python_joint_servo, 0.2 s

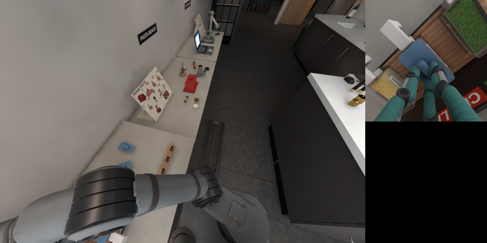R joints -72 -51 37 84 -19 69 14, -122 502 151, 0 0 -100, -100 0 0, 22. Torso joints 792. Base. Camera 12 190 779, 59 18 -79, 29 -96 0
arm.servo_j([-1.263, -0.884, 0.652, 1.460, -0.332, 1.208, 0.248])
arm.gripper.move(0.022)
torso.move(0.792)
base.move(0.000, 0.000, 0.000)

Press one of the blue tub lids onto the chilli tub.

arm.servo_j([-1.262, -0.885, 0.651, 1.461, -0.331, 1.208, 0.247])
arm.gripper.move(0.013)
